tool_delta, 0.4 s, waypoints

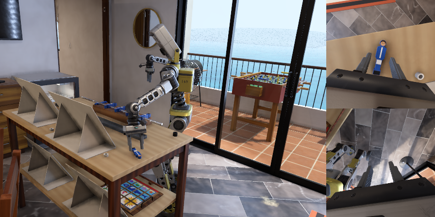R -109 422 2315, 0 100 0, -35 0 94, 46. L -110 573 1185, 13 95 -27, -89 0 -45, 52. Base. Camera 610, 1 29 96, 100 -5 0

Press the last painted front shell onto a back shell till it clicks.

R499500500500501500500 L494500519500499500500 B500500500
